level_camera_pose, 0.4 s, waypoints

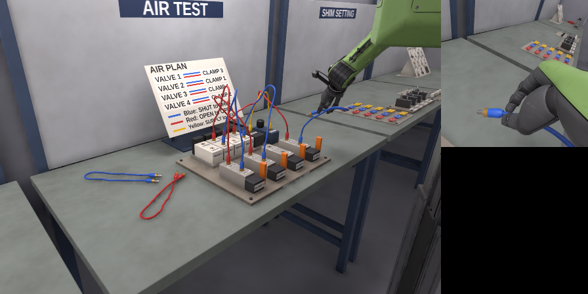R 399 330 1145, -22 93 29, 54 -12 83, 0, tips 20 38 124, 21 57 126, 6 33 91, -11 41 110. Base. Camera 1361, 0 39 92, 100 0 0
R600582536478593529554488583000t500500500i500500500m500500500r500500500 B500500500

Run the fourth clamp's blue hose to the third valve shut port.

R600580535480594528551485585000t501506498i499493497r500499499
